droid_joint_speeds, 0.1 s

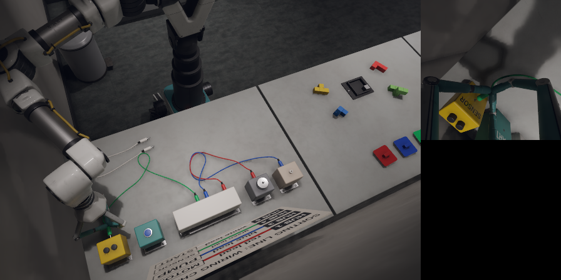R joints 79 78 -82 100 78 -70 -84, 594 -535 12, 24 -1 -97, -30 95 -9, 1, tips 0 -6 165, 6 5 166, -3 6 166. Torso joints 281. Base. Camera 815 -343 910, -36 23 -90, 45 89 5

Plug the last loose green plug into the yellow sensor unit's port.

[0.01, -0.09, 0.01, -0.12, 0.01, -0.02, -0.04, 1.00, 0.000, 0.000, 0.000, 0.000, 0.000, 0.000, 0.000, 0.000, 0.000, 0.000, 0.000, 0.000, 0.00]
